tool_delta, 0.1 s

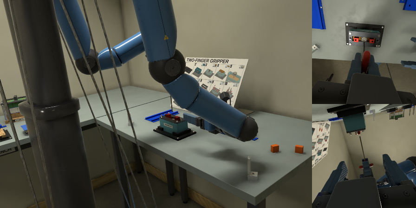R 116 318 943, -56 0 83, -83 0 -56, 80. L 34 223 1084, 1 100 0, 50 -1 -86, 16. Base. Camera 1238, -3 27 96, 99 10 0

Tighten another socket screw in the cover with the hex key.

R500500500500500500500 L504485500500500452493 B500500500
